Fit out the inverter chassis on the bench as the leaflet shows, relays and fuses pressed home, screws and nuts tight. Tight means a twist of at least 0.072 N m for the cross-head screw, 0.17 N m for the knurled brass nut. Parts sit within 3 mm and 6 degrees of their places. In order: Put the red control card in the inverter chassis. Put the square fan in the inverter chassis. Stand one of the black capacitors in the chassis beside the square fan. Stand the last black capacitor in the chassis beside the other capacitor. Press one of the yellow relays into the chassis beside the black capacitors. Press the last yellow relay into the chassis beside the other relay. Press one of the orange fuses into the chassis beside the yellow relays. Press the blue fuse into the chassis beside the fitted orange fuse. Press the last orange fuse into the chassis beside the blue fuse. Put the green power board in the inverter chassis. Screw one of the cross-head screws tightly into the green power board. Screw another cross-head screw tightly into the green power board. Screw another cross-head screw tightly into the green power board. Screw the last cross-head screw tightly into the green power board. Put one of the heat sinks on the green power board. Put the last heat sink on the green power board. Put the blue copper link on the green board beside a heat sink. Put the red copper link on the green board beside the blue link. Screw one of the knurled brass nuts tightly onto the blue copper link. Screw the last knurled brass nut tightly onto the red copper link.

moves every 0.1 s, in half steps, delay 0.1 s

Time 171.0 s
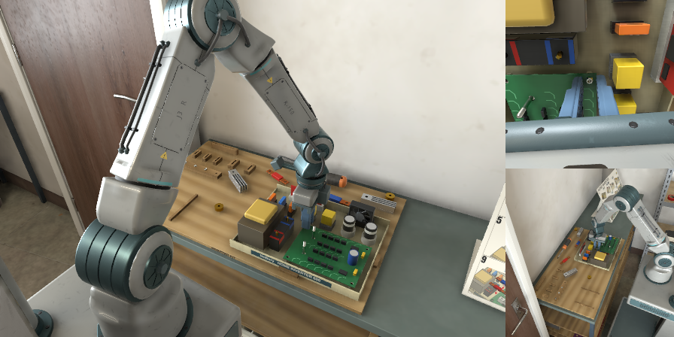C535 R532666428501600500534499594016e483537407

R500500500500382500500
R500500500500382500500
R501500498500380500500
R503500499500380500500
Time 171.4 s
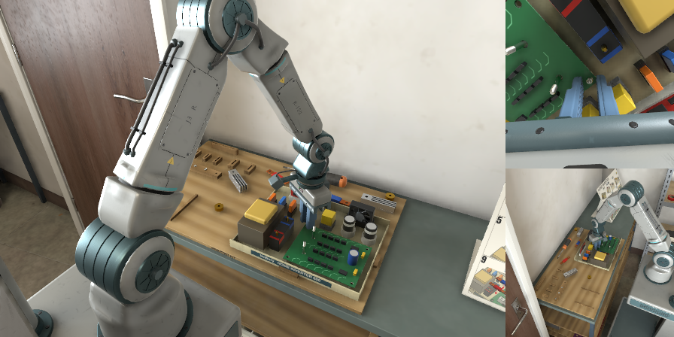C535 R532666427500600500439500579016e491535398

R500498500500382500500
R499498502499382502500
R498500499499382502500
R501502498500382500500
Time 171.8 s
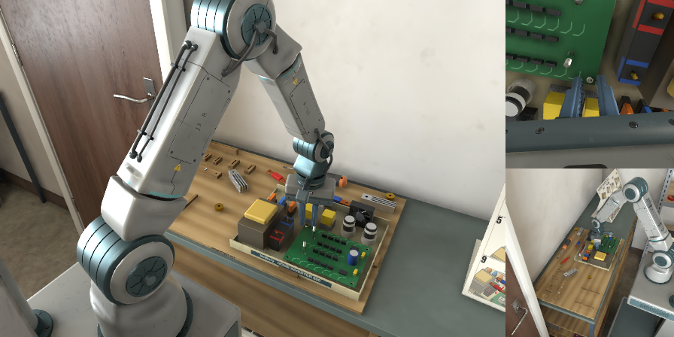C535 R532666427500600500401500513016e496535393

R501502498500380500500
R500500500500380500500
R500500500500382500500
R498500499500382500500e524506472
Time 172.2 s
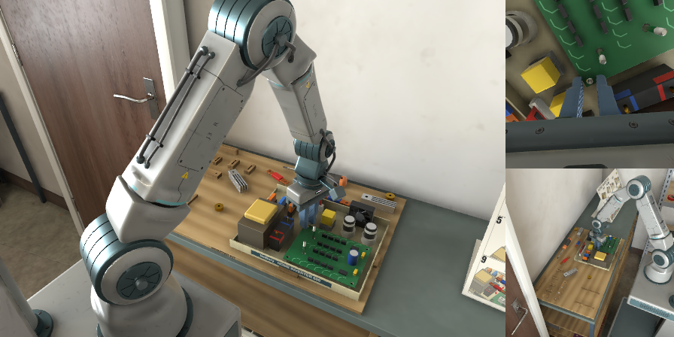C535 R533666427500600499428500431016e502536386

R500500500500382500500
R500500500500380500500
R500504500500380500500
R500506500500382500500
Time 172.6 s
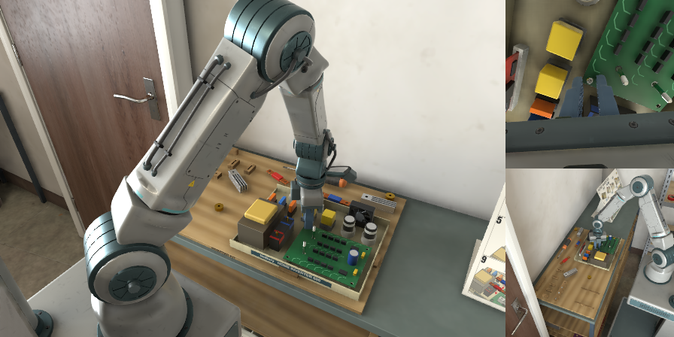C535 R534666427501600499509499400016e508537380

R500510500500382500500
R500508500500408500500
R498504499500454500500
hold
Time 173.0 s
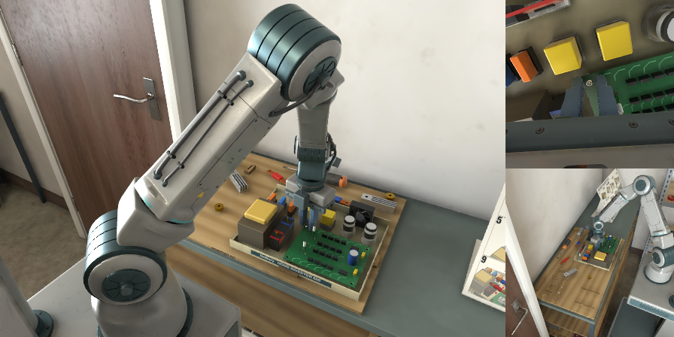C535 R534668427501600500579499438016e515541374

hold
hold
hold
R502502501
hold
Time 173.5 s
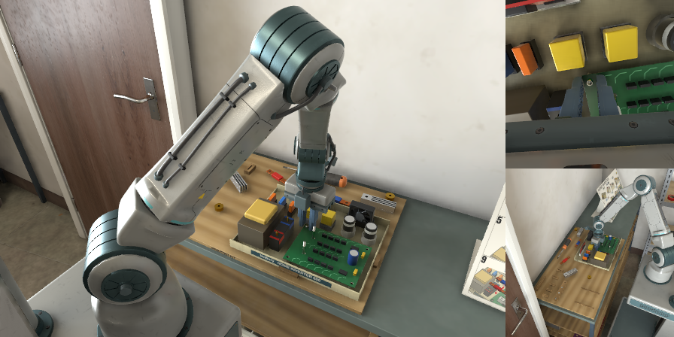C535 R533668427501600500582499442016e515541373

R499502502
hold
hold
hold
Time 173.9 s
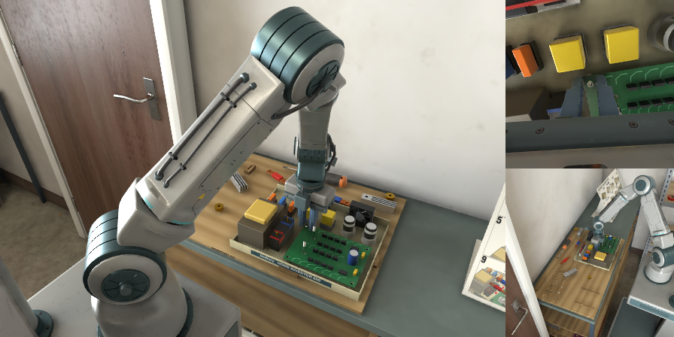C535 R533668427501600500582499442016e516541374

hold
R500500500499500502484
hold
R500500500
hold
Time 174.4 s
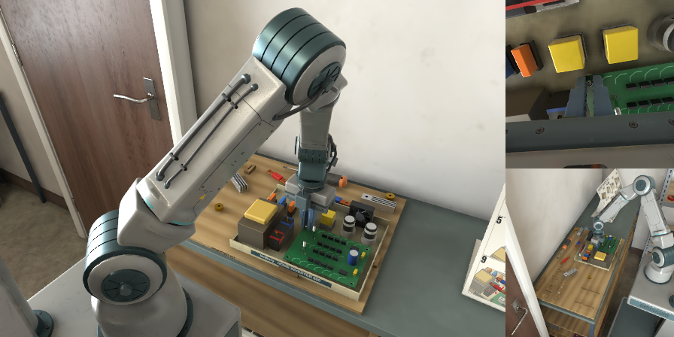C535 R533668427500600499582499442007e516542374

R500500500501508498500
R500500500500550500500
R500500500500594500500
R500500500500614500500
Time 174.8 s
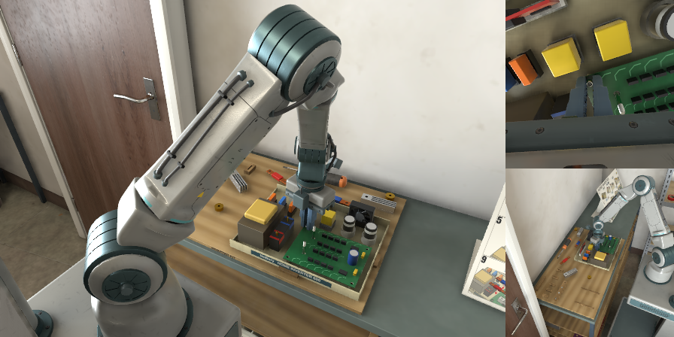C535 R533668427500600500564500424007e515541375

R500500500500618500500
R500500500500620500500
R500500500500620500500
R500500500498620499500
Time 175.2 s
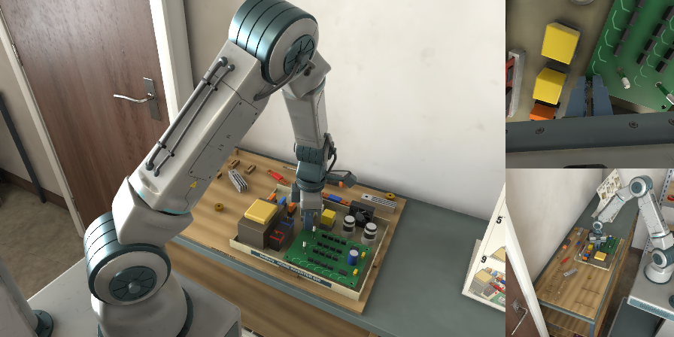C535 R533668427500600500481500402007e508538381

R500500500498618499500e463492541
R500500500500618500500
R500500500500620500500
R500500500500620500500
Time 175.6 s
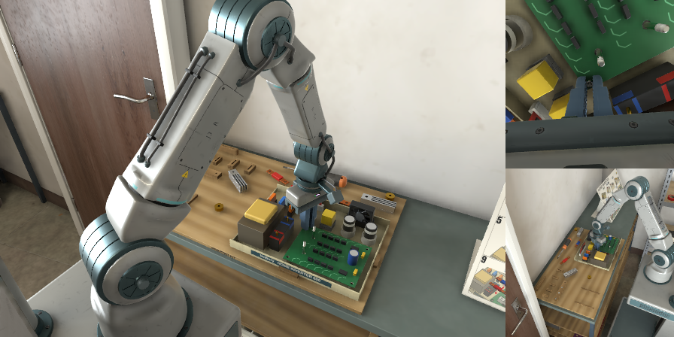C535 R533668426500600500412500453007e501536389

R500500500500618500500
R500500500500618500500
R500500500500618500500
R502500501500618500500
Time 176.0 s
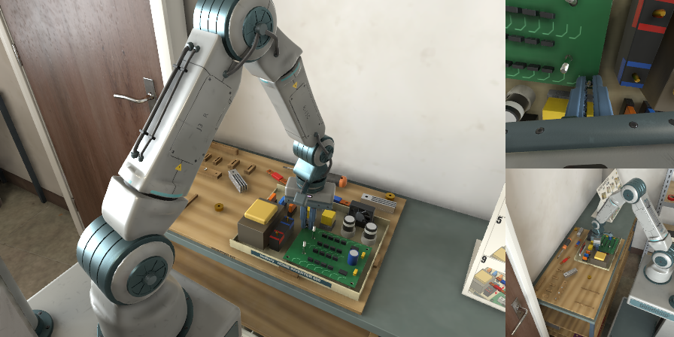C535 R532668427500600500408500539007e495536396

R502498501500620500500
R502498501500620500500
R502498501500618500500
R502498501500618500500
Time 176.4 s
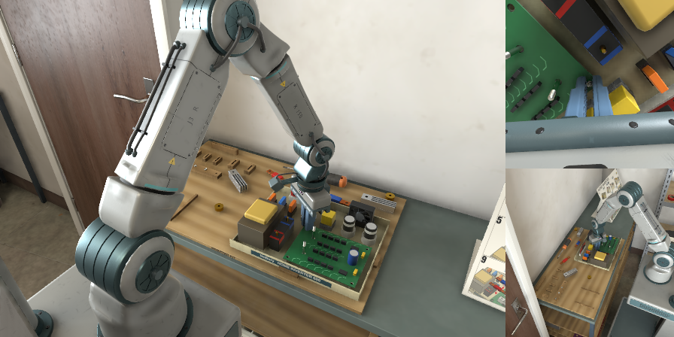C535 R532668427499600500473500596007e489537402

R502500501499620497500
R502500501499620497500
R503500499500618500500e464516539
R501500498500618500500
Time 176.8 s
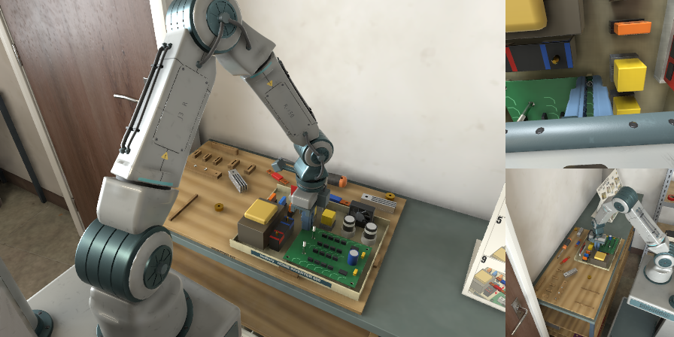C535 R533668428500600500558500581007e483539410

R502500501501620498500
R502500501499620497500
R502500501500620500500
R502500501500620500500
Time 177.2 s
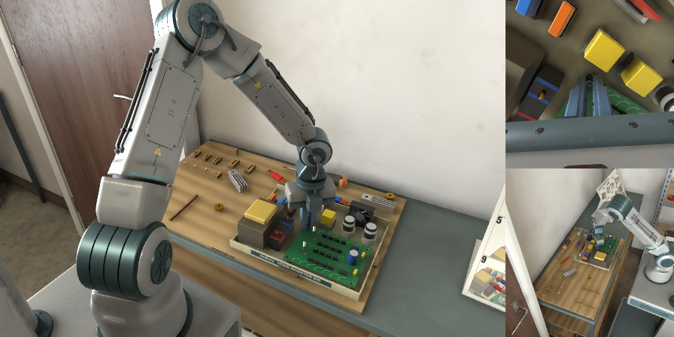C535 R533668428500600500600500506007e475544418

R500500500500620500500
R501500498498620499500
R501500498500610500500
R501500498500570500500
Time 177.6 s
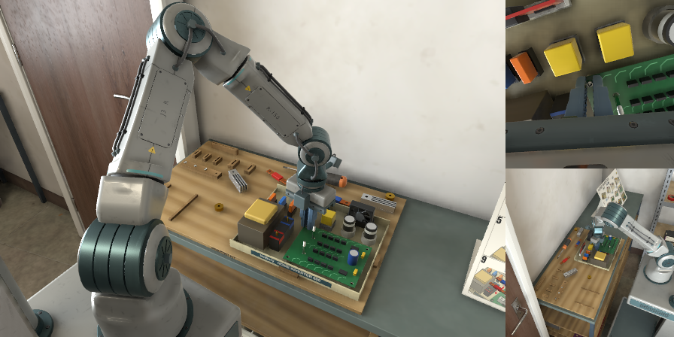C535 R534668427500600500568500426008e469549425

R498500499500526500500
hold
hold
R498500499500500500514
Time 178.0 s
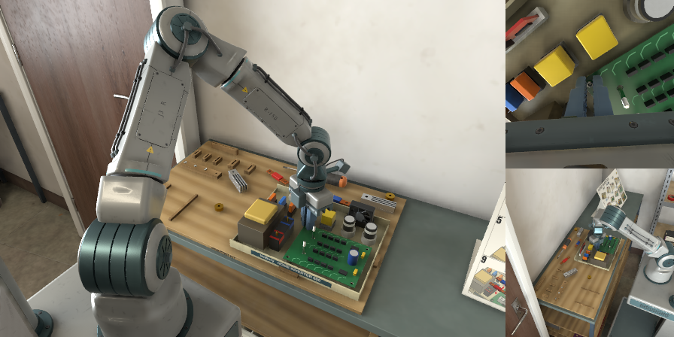C535 R534668427500600500551500414008e467551427

R498500499500500500508
hold
hold
hold
hold
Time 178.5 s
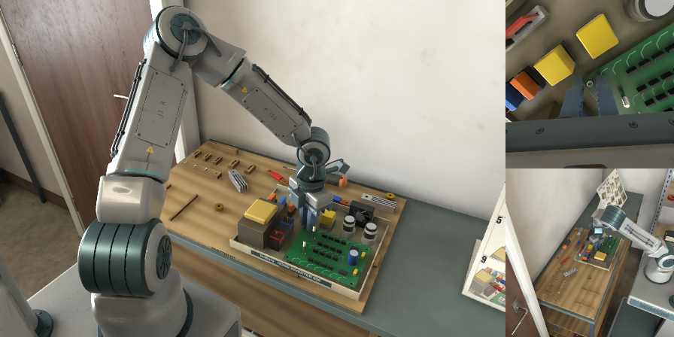C535 R534668427501600500551500414016e466551427

R500478500500494500500
R495454504500488500503
R479438520500476500500
R460436539500464500500
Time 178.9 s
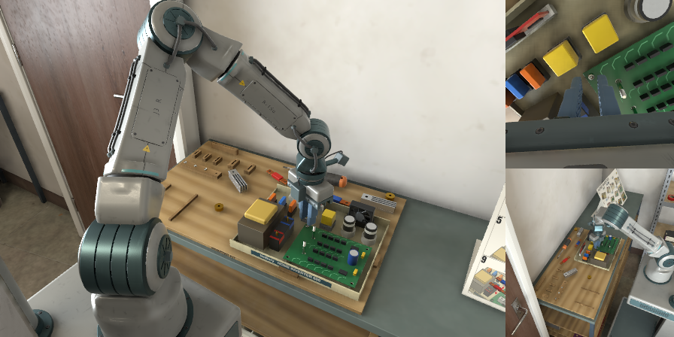C535 R533662428501600500556500417019e465548425

R444452557498458499500
R432472566497458501500e439486489
R423488573499460502500e442494495
R420494573500464500500
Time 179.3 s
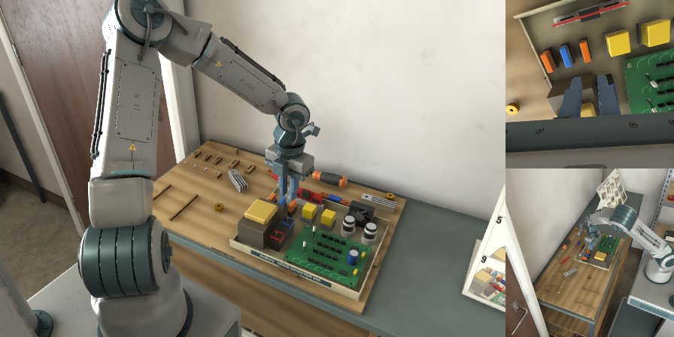C535 R520653441501600499579499438019e453542420

R420498573500466500500
R420500573502466501500
R421500576502466501500
R421500576500466500500
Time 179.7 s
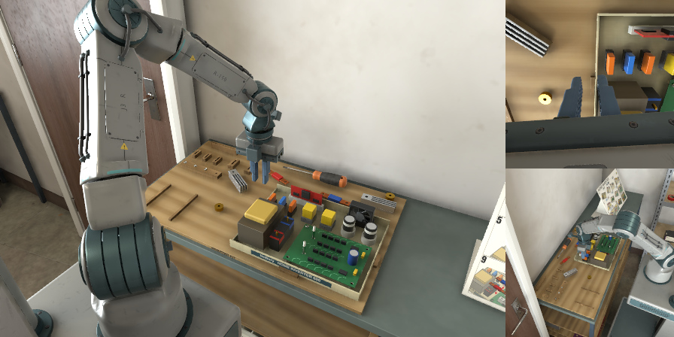C535 R503652457501600500592499461019e442542420

R422502574500466500500
R423502573499466502500
R425502569499464502500
R422508567502462501500
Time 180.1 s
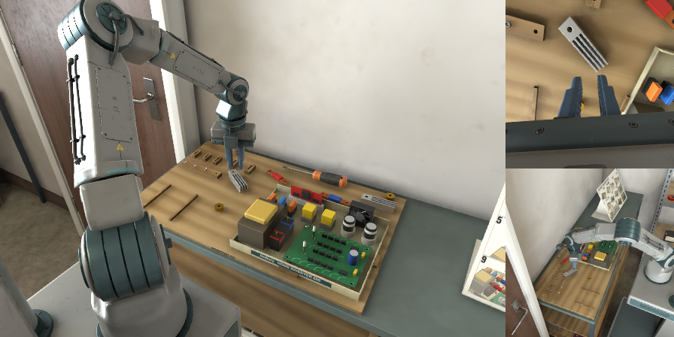C535 R486653473501600499599499486019e434545421

R423520568502462501500
R428532568502462501500
R439544561500466500500e480546530
R451548550500472500500e482546529
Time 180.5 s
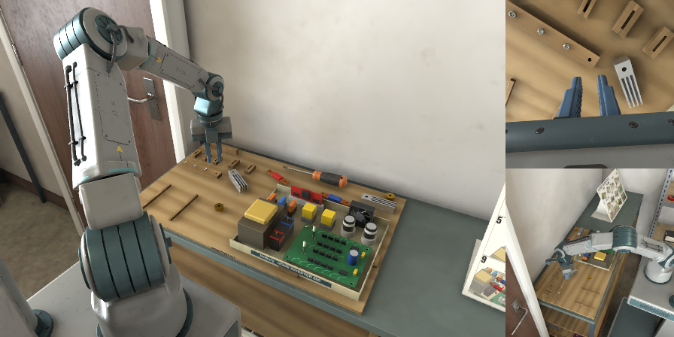C535 R470658488500600500599500514019e429551425

R466540533502480501500
R480526518502488501500
R491512506
hold
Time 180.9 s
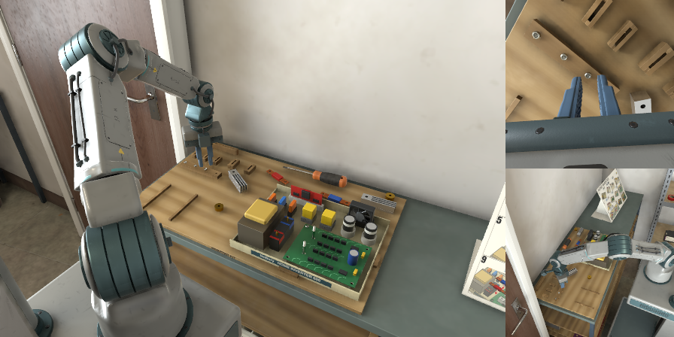C535 R463665494500600500596500527019e427558429

hold
hold
R500510500
R500518500
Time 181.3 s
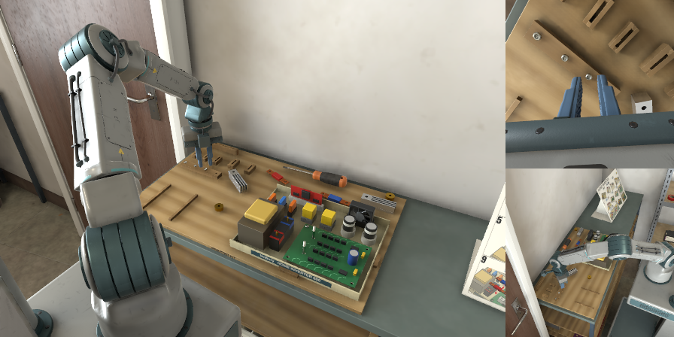C535 R463666495500600500596500527019e427559430

R498520499
R498516499
R500510500
hold
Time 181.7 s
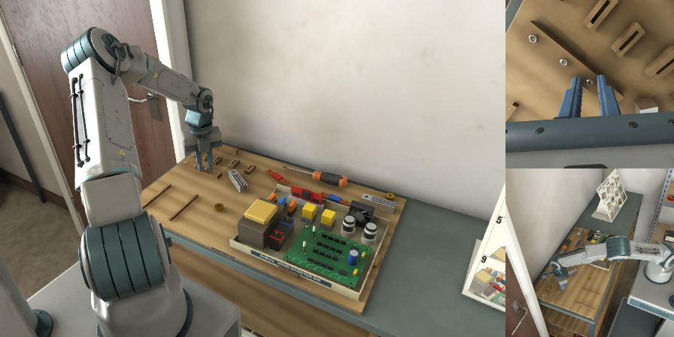C535 R463670494500600500596500527019e427560431

R501500498
hold
R500500500500498500481
hold
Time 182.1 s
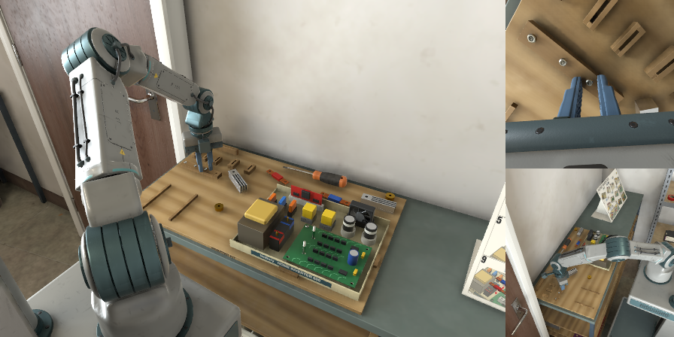C535 R463670494500600500596500527019e427561431

R500500500500500500500
hold
hold
hold
R500490500
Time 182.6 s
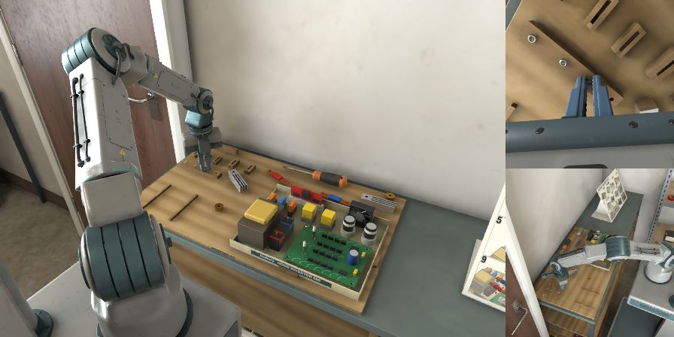C535 R463670495500600500596500528008e427561431

R500480500
R500476500
R502480501
R502488501
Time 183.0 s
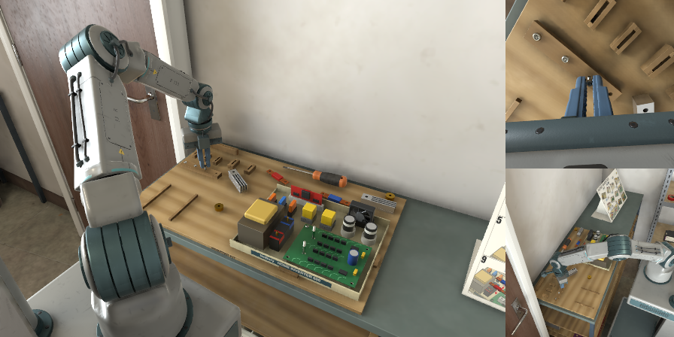C535 R463666495500600500596500528008e427559430

R500496500
hold
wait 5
R504488493500488500500
R510474487500474500500
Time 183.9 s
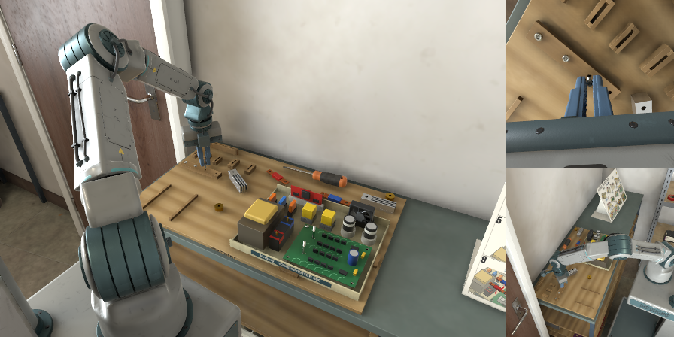C535 R463665495500600500596500528008e427557429

R518458478500458500500
R529450468500442500500
R540448454500424500500
R551450440499410502500
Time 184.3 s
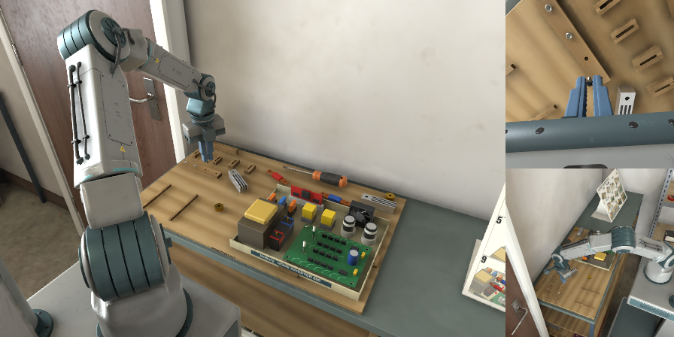C535 R466657490501600501583499555008e431550425

R559458430499404502500
R562470425500402500500
R562484418498402499500
R565494413498404499500
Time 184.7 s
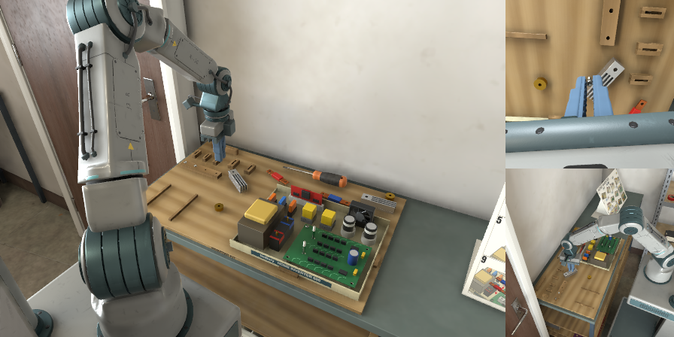C535 R478649476500600501529499596008e444536414

R566500411500404500500
R568500411500404500500e555470452
R568500411498406499500
R569500413498406499500
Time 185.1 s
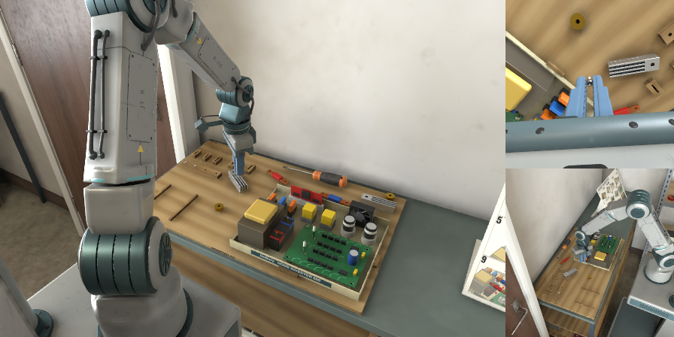C535 R492648456500600501458499591008e457528403

R571500414499406502500
R571500414499406502500
R570500416500404500500
R570498416501404498500
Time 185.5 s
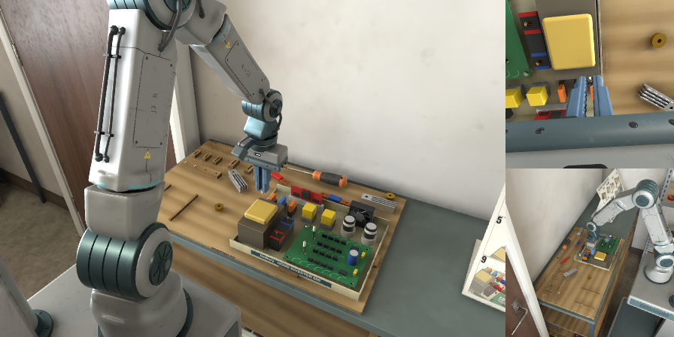C535 R507648437499600500410499543008e469524393

R571498414498406499500
R571498414498406499500
R571498414500404500500
R572496413500404500500
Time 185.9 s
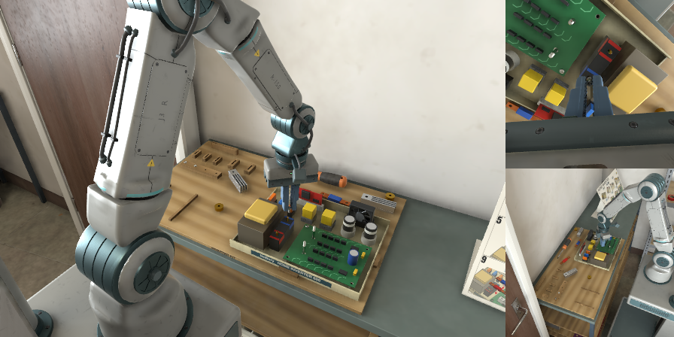C535 R522648419499600500404499473008e478522382

R571498414500406500500
R569502418500404500500
R565508420500402500500
R561514427501402498500
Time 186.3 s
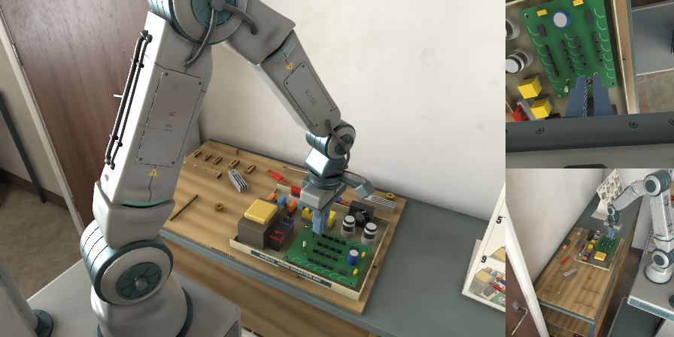C535 R538648400499600500444499417008e487522372

R552526438501402498500e545516471
R541540448498406499500e554524469
R532552463498418499500e563530459
R522556476500434500500e565534451
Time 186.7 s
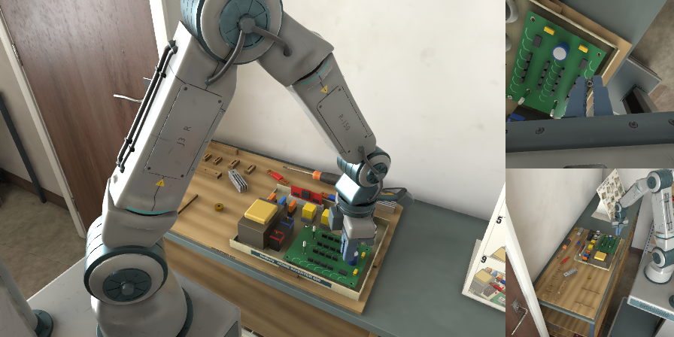C535 R549653386500600499513499401008e497526365

R511548490503456499500e552530461
R503536499501474498500e534522479
R499520502e519512493
R499506502500498500500e505504499
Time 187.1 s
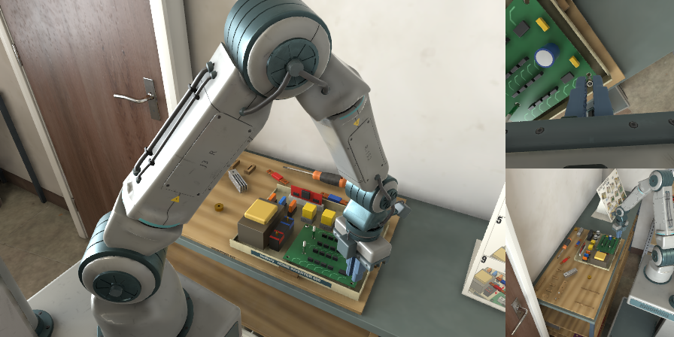C535 R552663383500600500547499412008e508532357

hold
hold
R500502500
R500506500
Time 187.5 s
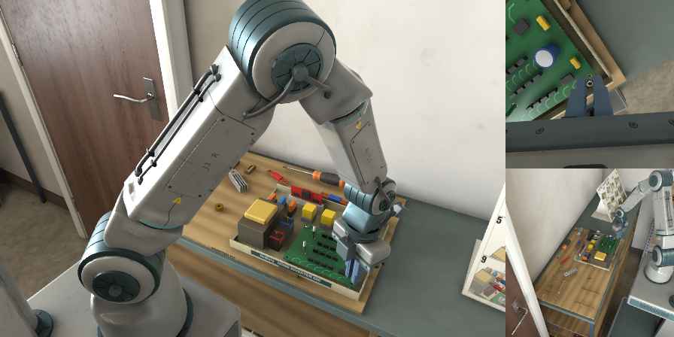C535 R552664384500600500548499412008e509533357

R500506500e509506489
R498504499
R498504499
R500504500e508506491
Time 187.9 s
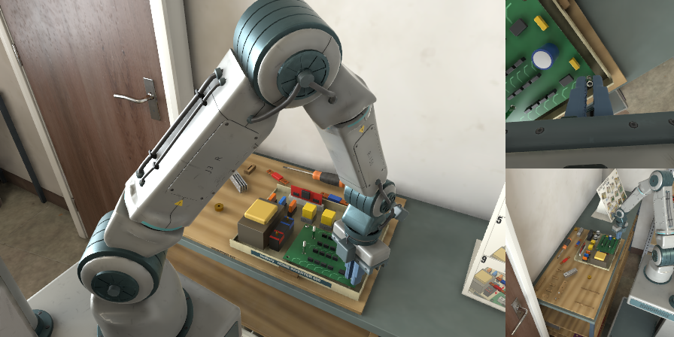C535 R552665383500600500548499412008e510534355

R502506501e508508486
R501506498e509508489
Re505504496
hold
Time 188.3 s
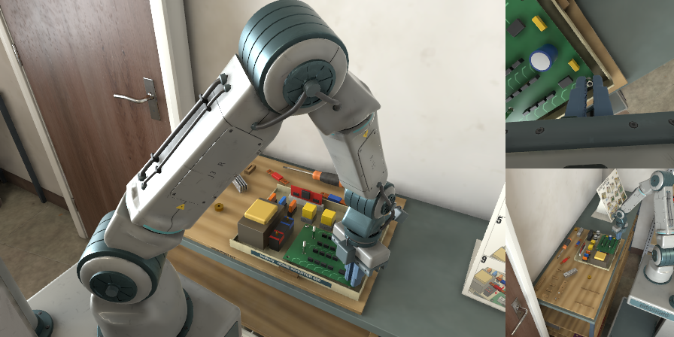C535 R552667383500600499548499412008e512535353

hold
R500504500
R499508502
R499508502
hold
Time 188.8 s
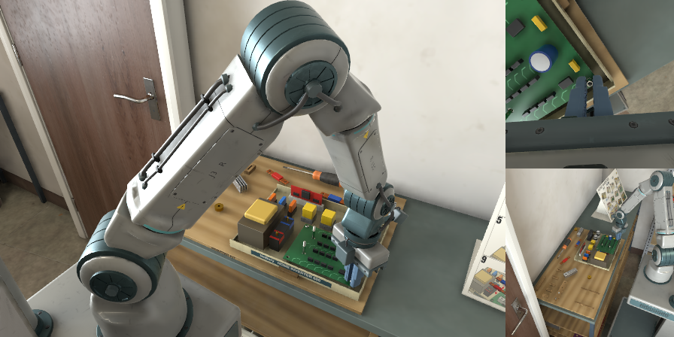C535 R552668384500600499548499412008e513535354

hold
R502502501502548501500e504504493
R502502501500598500500
R500504500500618500500
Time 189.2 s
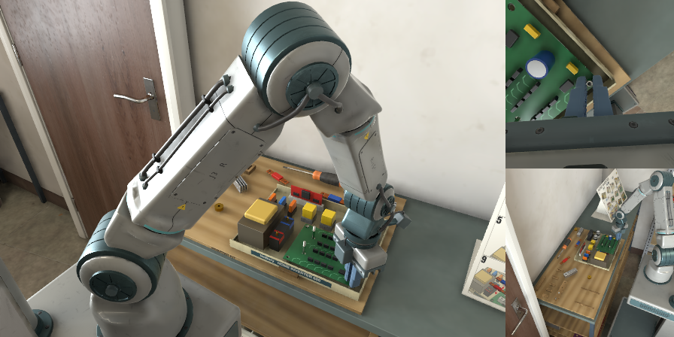C535 R552668383500600500526500403007e513536353

R500504500500620500500
R500504500500622500500
R500504500499622502500
R500504500499620502500
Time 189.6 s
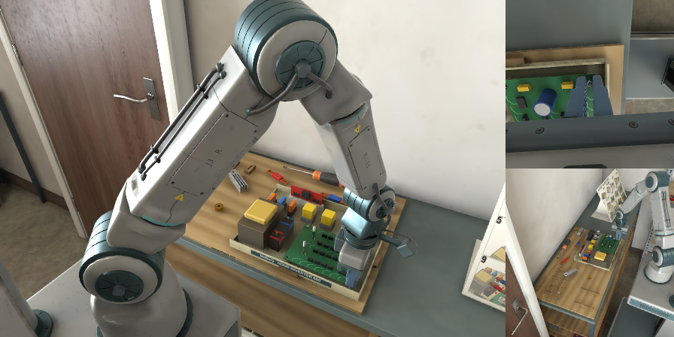C535 R551668383499600500433500426007e510534363

R500504500500620500500
R500504500498622499500
R500504500499622502500
R498504499499620502500
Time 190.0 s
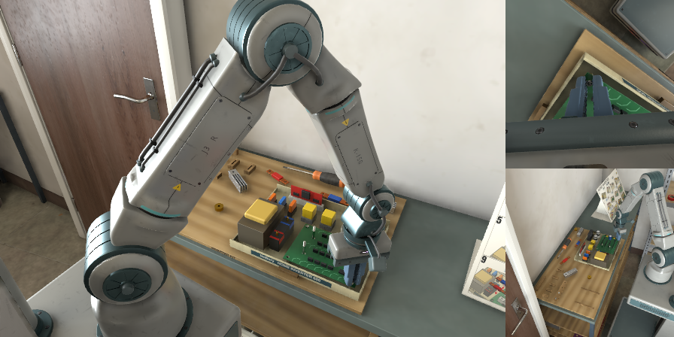C535 R551668383500600500400500506007e507534371

R498504499499620502500
R500504500500622500500
R500504500500622500500
R500504500499620502500
